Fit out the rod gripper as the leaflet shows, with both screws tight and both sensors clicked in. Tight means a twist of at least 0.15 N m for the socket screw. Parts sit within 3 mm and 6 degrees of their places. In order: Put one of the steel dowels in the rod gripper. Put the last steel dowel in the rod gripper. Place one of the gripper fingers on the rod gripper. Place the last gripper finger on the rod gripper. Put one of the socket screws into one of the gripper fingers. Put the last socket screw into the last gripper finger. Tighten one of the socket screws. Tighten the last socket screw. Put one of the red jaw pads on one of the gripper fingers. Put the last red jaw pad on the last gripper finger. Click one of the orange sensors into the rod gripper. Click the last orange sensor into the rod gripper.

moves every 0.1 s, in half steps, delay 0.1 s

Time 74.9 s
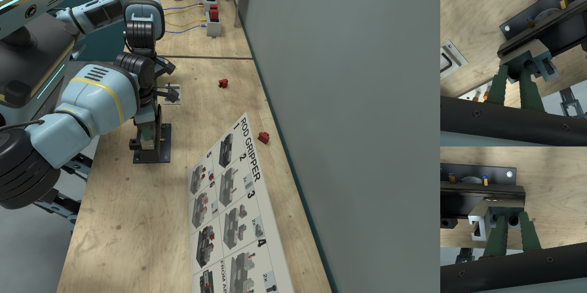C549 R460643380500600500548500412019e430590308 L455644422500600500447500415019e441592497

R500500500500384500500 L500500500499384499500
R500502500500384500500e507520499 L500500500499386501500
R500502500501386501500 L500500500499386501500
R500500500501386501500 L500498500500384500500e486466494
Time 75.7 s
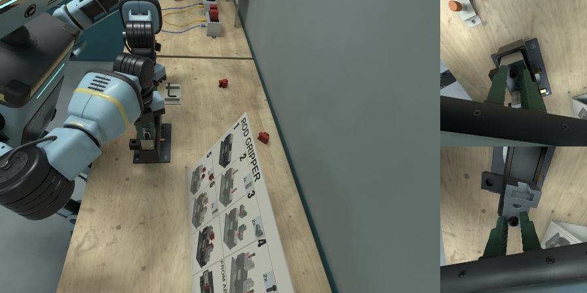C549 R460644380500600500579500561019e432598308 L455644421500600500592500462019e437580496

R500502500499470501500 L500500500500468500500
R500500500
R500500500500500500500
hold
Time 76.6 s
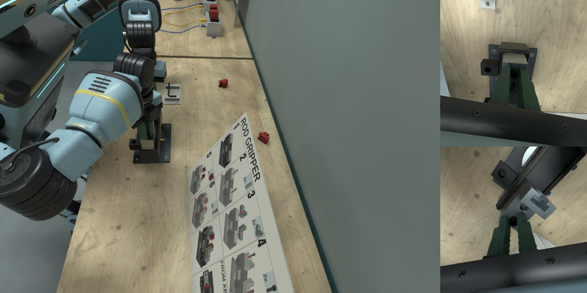C549 R460643380500600500553500585012e433599308 L455644421500600500600500495012e435578495

R500500500500540500500 L500500500500538500500
R500500500500584500500 L500500500500584500500
R500500500500608500500e493480498 L500500500500608500500
R500500500500614500500 L500500500500614500500
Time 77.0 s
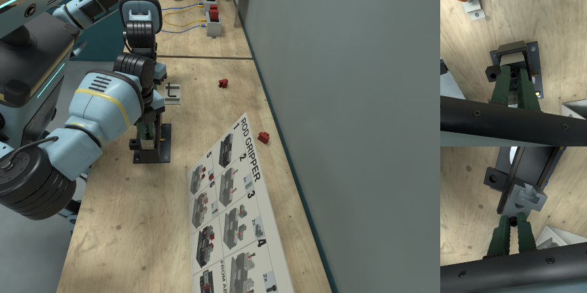C549 R460644380500600500583500556012e433598308 L455644421500600500590500456012e437581496

R500500500499616499500 L500500500501616499500e511526503
R500500500499616499500 L500500500501616499500
R499500499499616499500e493480501 L500500500501616499500
R499500499499616499500 L500500500500616500500e508522503
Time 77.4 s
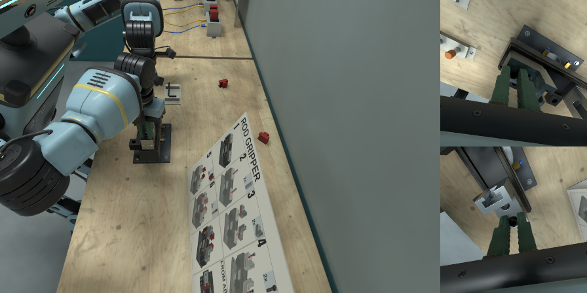C549 R460644380500600500596500473012e431594308 L455644421500600500525500403012e439587497

R499500499499616499500 L500500500500616500500
R499500499500616500500 L500500500500616500500
R497500500500616500500e493476507 L500500500501616499500
R497500500499614499500 L500500500501614499500
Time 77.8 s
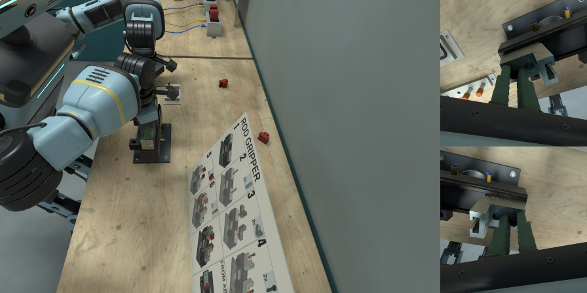C549 R460644380500600500542500409012e430590308 L455644421500600500442500419012e441592498

R497500500499614499500 L500502500500614500500e506518500
R497500500499616501500 L500502500500616500500
R497500500499616501500 L500502500500616500500
R499500501499614501500e490472509 L500502500500616500500
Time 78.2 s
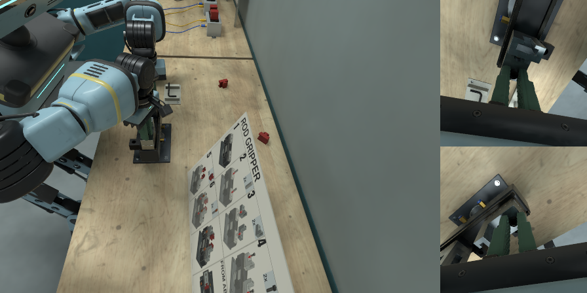C549 R460644380500600500458500409012e428585309 L455644421500600500400500491012e443596498

R499500501500616500500 L500502500501616499500
R499500501500616500500 L500502500501614499500e504514496
R499500501500614500500 L500502500501616501500
R499500501499612501500 L500502500501614501500
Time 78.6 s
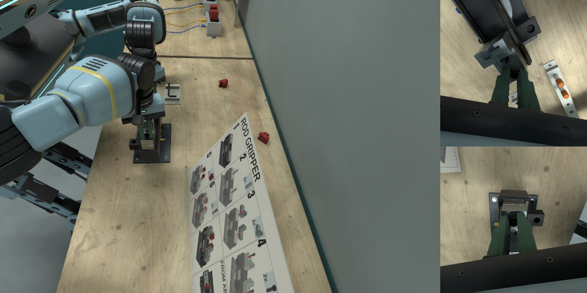C549 R460644380500600500404500473012e425579311 L455644421500600500428500570012e444601497

R499500501499576501500e491476511 L499502501500576500500
R499500501500532500500 L499502501500530500500
hold
hold
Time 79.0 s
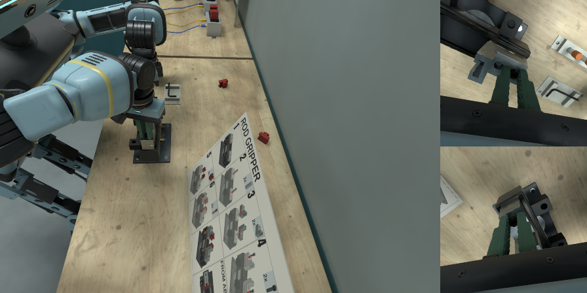C549 R460644380500600500402500518012e424575312 L456644421500600500466500594012e445604497

R499500501500498500510 L499502501500500500510
R499500501500498500507 L499502501500500500507
hold
hold
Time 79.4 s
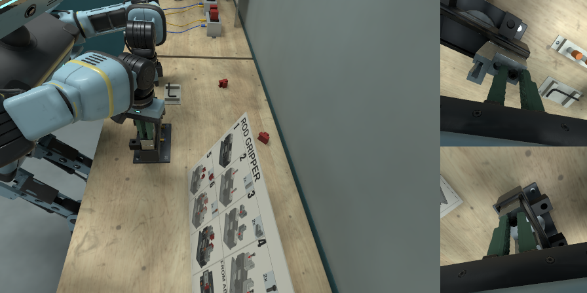C549 R460644380500600500402500518012e424575312 L455645421500600500467500594019e445604497

hold
hold
R501500499500498500500 L501500499500496500500
R501500499500462500500 L500500500500462500500
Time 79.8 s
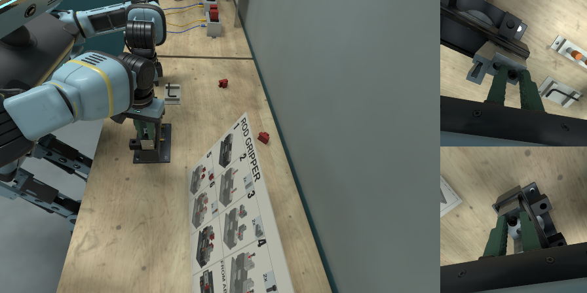C549 R460644380500600500401500517019e424575312 L455645422500600500466500594019e445604497

R500500500500416500500 L500500500500416500500e496482501
R500500500500390500500 L500498500500390500500
R500500500500384500500 L500498500500384500500
R500500500500384500500e510522493 L500500500499384501500
